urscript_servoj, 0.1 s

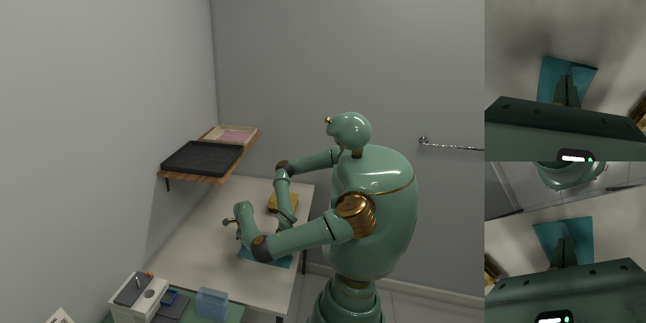R joints 81 0 -109 102 105 -105 140, 308 20 59, 2 -19 -98, 1 98 -19, 2. L joints 70 16 -82 81 93 -89 -91, 498 20 60, 5 -18 -98, -1 -98 18, 2. Torso joints 339. Base. Camera 153 1070 1010, 28 -86 -43, -95 -30 -3
servoj([1.4074, -0.0014, -1.8942, 1.7802, 1.8315, -1.8338, 2.4493]) # right
rq_move(251) # right
servoj([1.2150, 0.2862, -1.4395, 1.4119, 1.6178, -1.5551, -1.5816]) # left
rq_move(250) # left
set_torso([0.339])
set_base([0.000, 0.000, 0.0000])

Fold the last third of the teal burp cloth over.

servoj([1.3979, -0.0693, -1.9203, 1.6947, 1.8626, -1.8578, 2.4496]) # right
rq_move(248) # right
servoj([1.1776, 0.3294, -1.4111, 1.4304, 1.5974, -1.4912, -1.6436]) # left
rq_move(248) # left
set_base([0.000, 0.000, -0.0001])
